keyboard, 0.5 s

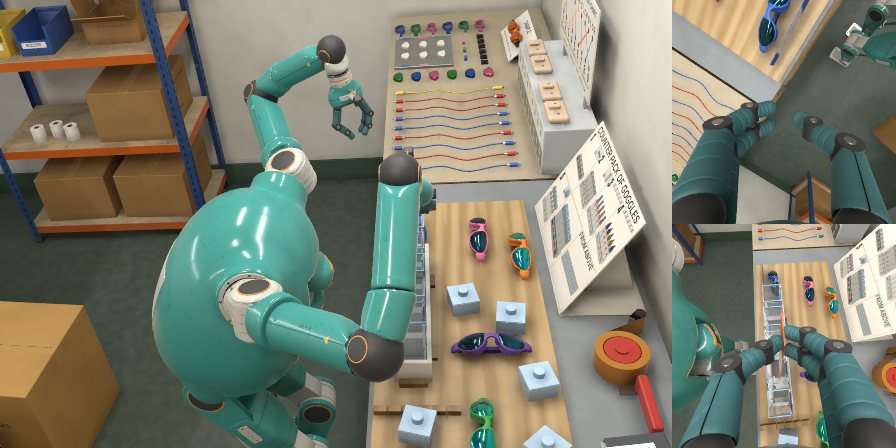R 67 853 1164, 13 76 64, 99 -6 -13, 0, tips 0 -8 145, 12 6 146, -12 5 146. L -46 952 1646, 18 98 -1, -89 16 -42, 16, tips 0 17 145, 12 -16 146, -12 -16 147. Base. Camera 1220, -6 60 79, 99 11 0

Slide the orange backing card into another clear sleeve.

R> d3 f7 s1 k1 q1 l3 L> x1
